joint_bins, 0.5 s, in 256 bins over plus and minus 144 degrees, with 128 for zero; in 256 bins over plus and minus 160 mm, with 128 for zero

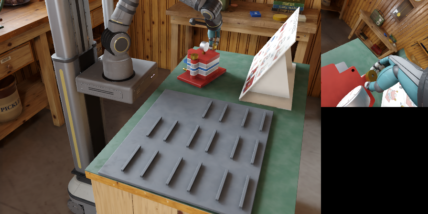R joints -55 19 -53 100 56 73 -102, 439 174 122, 0 0 -100, 7 100 0, 32, tips 12 17 104, 20 60 106, 4 62 106. Torso joints 490. Base. Camera 728 -1111 657, -32 77 -55, 92 38 -1

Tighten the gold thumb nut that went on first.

128 128 128 128 128 128 128 141 128 127 128 126 130 128 127 129 128 128 128 128 128
